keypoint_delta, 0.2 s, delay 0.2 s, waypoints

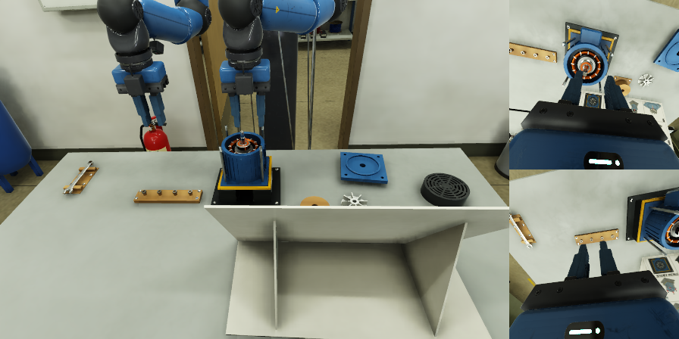R -250 324 603, 0 100 0, 100 0 -4, 23. L -32 324 577, 0 100 0, 100 0 -5, 41. Camera 525, -4 63 78, 100 6 0

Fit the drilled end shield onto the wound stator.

R500499500 L560500510518500499482500501
